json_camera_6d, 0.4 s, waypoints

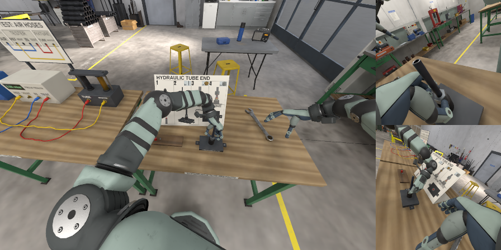R 377 11 533, -36 75 56, -50 -66 56, 81, tips 13 -10 103, 18 89 104, 3 89 105, -11 90 102. L 131 70 663, -20 87 45, -88 -37 31, 16, tips 15 -18 92, 16 -57 92, 6 -38 52, -8 -36 47. Base. Head 25 49. Camera 614, 0 -65 -76
{"right": {"position": [0.377, 0.011, 0.533], "rotation": [-0.787, 0.073, -0.613, -0.499, -0.660, 0.562], "gripper": 0.081, "thumb": [0.013, -0.010, 0.103], "index": [0.018, 0.089, 0.104], "middle": [0.003, 0.089, 0.105], "ring": [-0.011, 0.090, 0.102]}, "left": {"position": [0.131, 0.070, 0.663], "rotation": [-0.438, 0.329, -0.837, -0.876, -0.367, 0.314], "gripper": 0.016, "thumb": [0.015, -0.018, 0.092], "index": [0.016, -0.057, 0.092], "middle": [0.006, -0.038, 0.052], "ring": [-0.008, -0.036, 0.047]}, "base": [0.000, 0.000, 0.000], "head": [0.442, 0.859]}

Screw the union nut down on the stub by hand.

{"right": {"position": [0.376, 0.011, 0.533], "rotation": [-0.788, 0.074, -0.611, -0.499, -0.659, 0.563], "gripper": 0.081, "thumb": [0.013, -0.010, 0.103], "index": [0.018, 0.089, 0.104], "middle": [0.003, 0.089, 0.105], "ring": [-0.011, 0.090, 0.102]}, "left": {"position": [0.131, 0.070, 0.663], "rotation": [0.312, 0.371, -0.875, -0.938, 0.266, -0.222], "gripper": 0.024, "thumb": [0.014, -0.013, 0.091], "index": [0.013, -0.065, 0.092], "middle": [0.006, -0.036, 0.060], "ring": [-0.008, -0.034, 0.053]}, "base": [0.000, 0.000, 0.000], "head": [0.442, 0.859]}
